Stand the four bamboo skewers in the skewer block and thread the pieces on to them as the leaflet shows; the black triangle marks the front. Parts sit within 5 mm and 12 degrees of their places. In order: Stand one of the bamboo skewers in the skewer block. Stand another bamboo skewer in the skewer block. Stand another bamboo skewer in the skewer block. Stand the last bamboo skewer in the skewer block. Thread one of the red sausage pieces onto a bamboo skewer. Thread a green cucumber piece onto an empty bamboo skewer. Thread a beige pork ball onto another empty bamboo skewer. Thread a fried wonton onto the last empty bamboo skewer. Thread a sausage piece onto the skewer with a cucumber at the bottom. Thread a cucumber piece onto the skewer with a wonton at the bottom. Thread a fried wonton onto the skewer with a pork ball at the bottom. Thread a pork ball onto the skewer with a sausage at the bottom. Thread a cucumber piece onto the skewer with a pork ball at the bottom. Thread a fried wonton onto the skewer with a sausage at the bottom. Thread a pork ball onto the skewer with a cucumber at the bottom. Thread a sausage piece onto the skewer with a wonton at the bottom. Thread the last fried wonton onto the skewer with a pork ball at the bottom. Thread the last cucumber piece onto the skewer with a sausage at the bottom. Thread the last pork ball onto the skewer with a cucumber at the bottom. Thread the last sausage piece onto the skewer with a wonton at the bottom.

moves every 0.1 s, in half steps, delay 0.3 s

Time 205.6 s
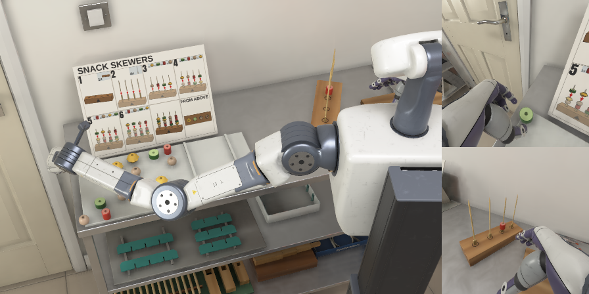C544 R624774594452588498470486594096t515488623i521606624m504606625r487607622l472604602e723731525 L383798548520587545592499461027t515483625i515424626m507457574r490460566l479461560e468759477

L500508506
L500510508
L502514510
L502518513
L503522514
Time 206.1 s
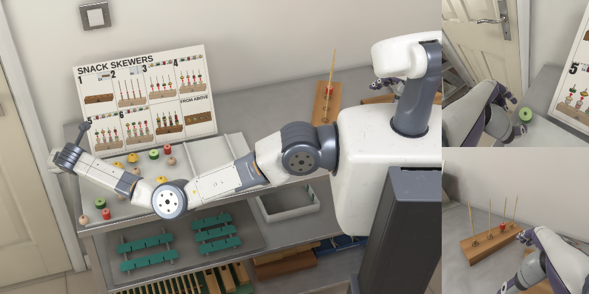C544 R624774594452588498470486594096t515488623i521606624m504606625r487607622l472604602e723731525 L383799549520587545592499461027t515483625i515424626m507457574r490460566l479461560e468760478

L503518514
L504518510
L503512506
L501510504
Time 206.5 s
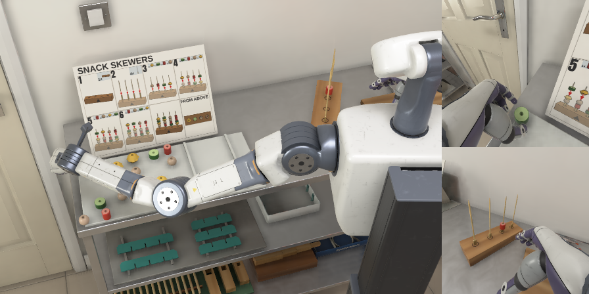C544 R624774594452588498470486594096t515488623i521606624m504606625r487607622l472604602e723731525 L384803552520587545592499461027t515483625i515424626m507457574r490460566l479461560e468760480

hold
hold
hold
Lt501494500i500505500
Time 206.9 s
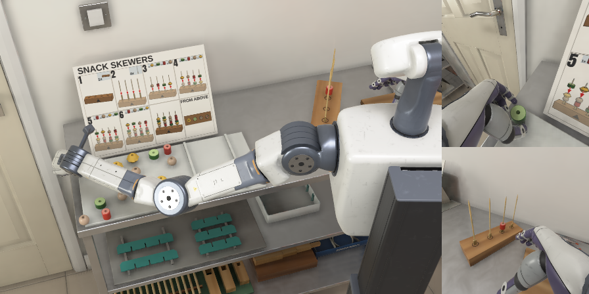C544 R624774594452588498470486594096t515488623i521606624m504606625r487607622l472604602e723731525 L384806553520587545592499461027t515483625i515424626m507457574r490460566l479461560e469761482

hold
Lt500494500i500505500
Lt500495500i500505500
Lt500496500i500505500
Lt500496500i500506500
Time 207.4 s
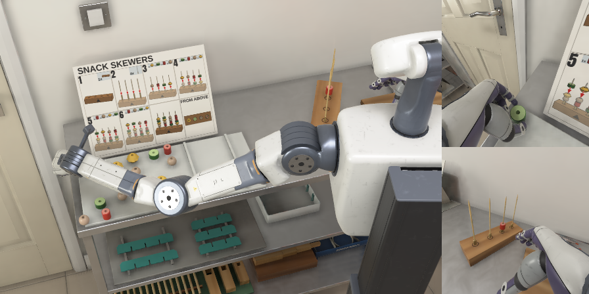C544 R624774594452588498470486594096t515488623i521606624m504606625r487607622l472604602e723731525 L384806553520587545592499461020t515478625i515428626m507457574r490460566l479461560e469761482

Lt500498499i500503499
Lt500493498i501507498m500500498r500500498l500500498
Lm500500497r500500497
Lt501492498i501507498m500500497l500500497
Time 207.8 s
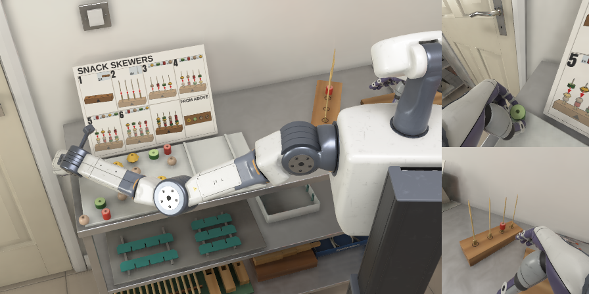C544 R624774594452588498470486594096t515488623i521606624m504606625r487607622l472604602e723731525 L384805553520587545592500461016t515475625i515431626m507457574r490460566l479461560e469761482

Lm500500497r500500497
Lm500500497r500500497l501500498
Lt500493499m500500497l501499498
L500494500m500500497r499500497l500499498
L501484499
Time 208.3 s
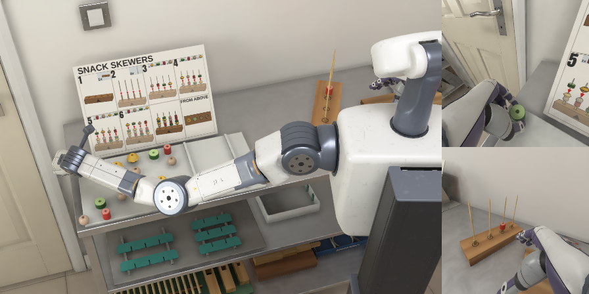C544 R624774594452588498470486594096t515488623i521606624m504606625r487607622l472604602e723731525 L384806553520587545592499461015t515474624i515432625m507457571r491460563l479461557e469761482

L501472499m500500497r500499498l500500498
L501460499
L507452501500502500500
L516450504500504500500m500499499r499499499l500499499e494492477
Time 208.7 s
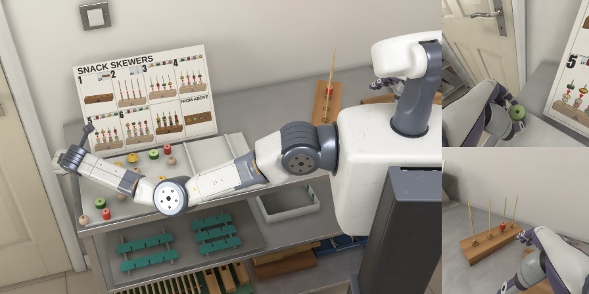C544 R624774594452588498470486594096t515488623i521606624m504606625r487607622l472604602e723731525 L384804553520587545592500461015t515475624i515432625m507456567r490460559l479460554e469761481

L530450510500508500500
L551450513500514500500
L571452519501518499500
L585454524501522499500
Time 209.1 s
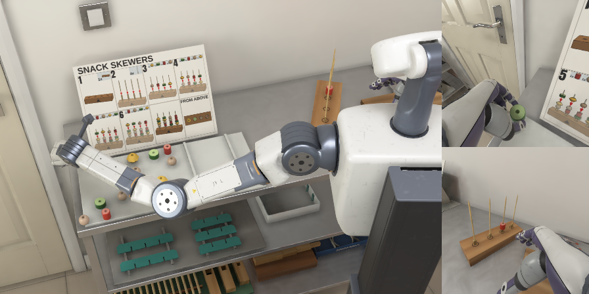C544 R624774594452588498470486594096t515488623i521606624m504606625r487607622l472604602e723731525 L386794553520587545592500460015t515474624i515432625m507456565r490459558l479460553e468759477

L591456527500524500500
L594460527500524500500
L592466526500524497500e505506483
L589470526500522497500
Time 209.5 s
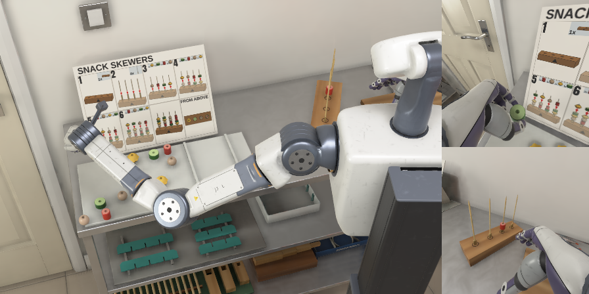C544 R624774594452588498470486594096t515488623i521606624m504606625r487607622l472604602e723731525 L400784557525587543586500449016t515474624i515432625m507456565r490458558l478459552e470762472

L585472524501520499500
L582474524501518499500
L582476524501518499500
L582476527500518500500
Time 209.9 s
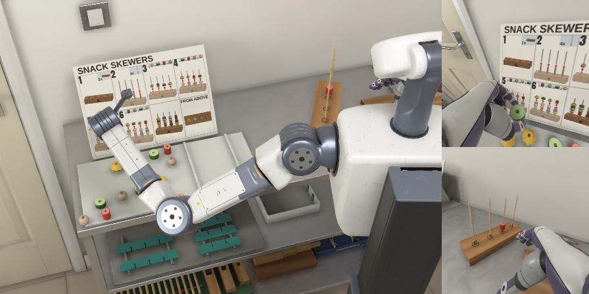C544 R624774594452588498470486594096t515488623i521606624m504606625r487607622l472604602e723732525 L420776563532587538576500435016t515474624i515432625m507456565r490458558l478459552e471764468

L582476527499516499500
L585478527499516499500
L585480527501516499500
L585484527501518499500e496492507
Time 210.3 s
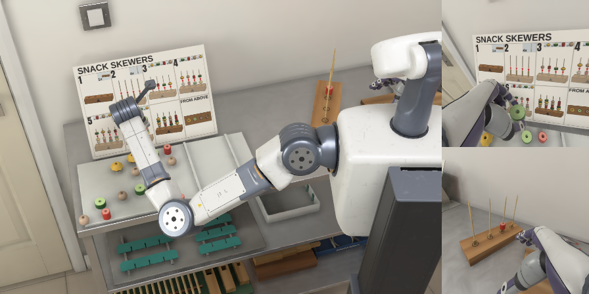C544 R624774594452588498470486594096t515488623i521606624m504606625r487607622l472604602e723731525 L438771568536587534567501426015t515474624i515432625m507456565r490458558l478459552e472766468

L584486526500516500500
L584486526500516500500
L584486526501516499500
L585486524500516497500
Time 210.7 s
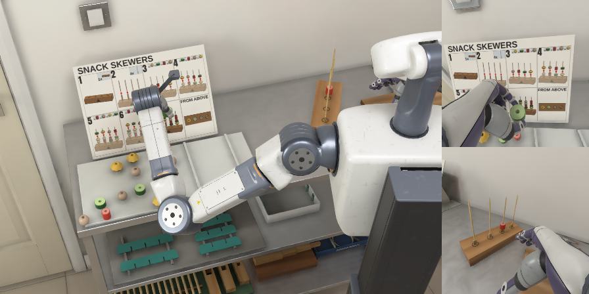C544 R624774594452588498470486594096t515488623i521606624m504606625r487607622l472604602e723731525 L457766574540587529558500418015t515474624i515432625m507456565r490458558l478459552e472765469

L585488524499516499500
L585486524500516500500
L588486524501518499500
L588486527501518499500e481468534
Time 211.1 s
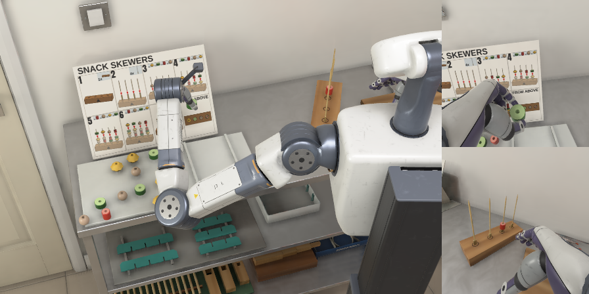C544 R624774594452588498470486594096t515488623i521606624m504606625r487607622l472604602e723731525 L476763579544587524548500412015t515474624i515432625m507456565r490458558l478459552e470763473

L588486530500518500500
L584486529500516500500
L582484530501518499500
L582482530501520499500e499480561
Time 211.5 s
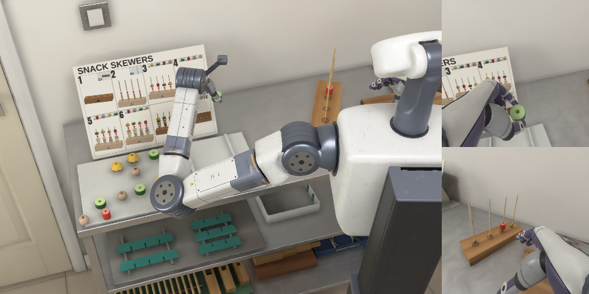C544 R624774594452588498470486594096t515488623i521606624m504606625r487607622l472604602e723732525 L497760585547587517535500406015t515474624i515432625m507456565r490458558l478459552e465755482

L584480531500520500500
L582480533501520499500
L581482534501522499500
L582484533500522500500
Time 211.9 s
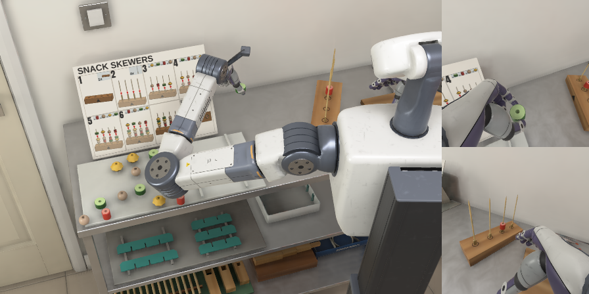C544 R624774593452588498470486594096t515488623i521606624m504606625r487607622l472604602e723731525 L513757591548587511523500403015t515474624i515432625m507456565r490458558l478459552e464750491

L585484533500520500500
L582484533500518500500
L582486533501520499500
L582490533501518499500
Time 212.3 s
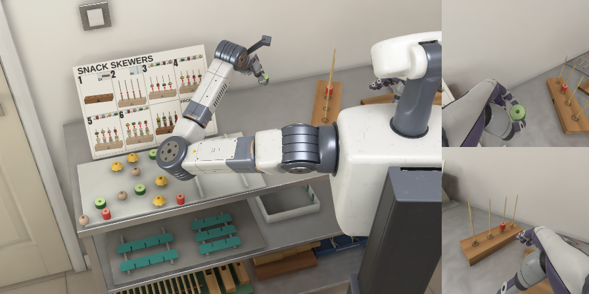C544 R624774594452588498470486594096t515488623i521606624m504606625r487607622l472604602e723731525 L531753597549587503507500400015t515474624i515432625m507456565r490458558l478459552e471753509

L581496531500516500500
L584498531500514500500
L581500529500512500500
L575502526503510500500
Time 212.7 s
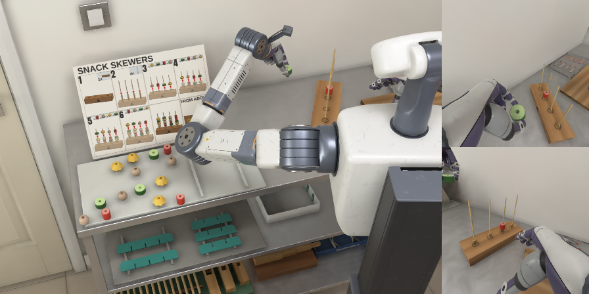C544 R624774594452588498470486594096t515488623i521606624m504606625r487607622l472604602e723731525 L549751604550587496493500400015t515474624i515432625m507456565r490458558l478459552e482756526

L567502523501508499500
L555502518500506500500
L544502515500504500500
L531504511
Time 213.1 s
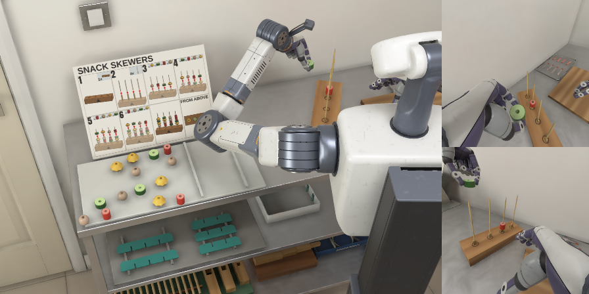C544 R624774594452588498470486594096t515488623i521606624m504606625r487607622l472604602e723731525 L567751611549587492483500401015t515474624i515432625m507456565r490458558l478459552e494756538

L518502507501502499500
hold
hold
hold
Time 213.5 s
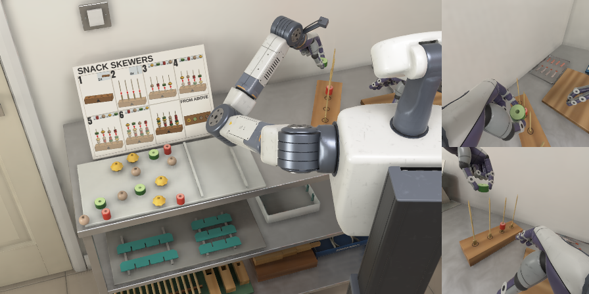C544 R624774594452588498470486594096t515488623i521606624m504606625r487607622l472604602e723731525 L577751614548587490480500402015t515474624i515432625m507456565r490458558l478459552e502756543

hold
L506500497
L513500496
L518500496
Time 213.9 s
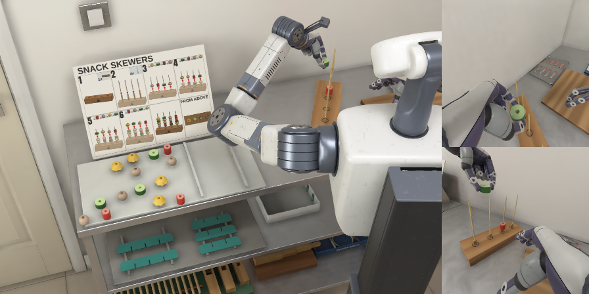C544 R624774594452588498470486594096t515488623i521606624m504606625r487607622l472604602e723731525 L578751614549587490479500402015t515474624i515432625m507456565r490458558l478459552e502756543

L523500497
L523500497
L517502497
L510502498
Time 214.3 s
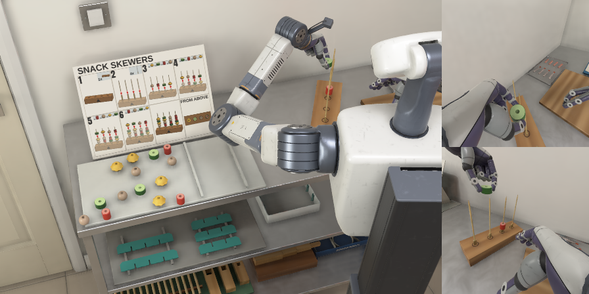C544 R624774594452588498470486594096t515488623i521606624m504606625r487607622l472604602e723731525 L581751614549587490479500402015t515474624i515432625m507456565r490458558l478459552e503757544

L507504498
L503506500
L500510500
L500514500
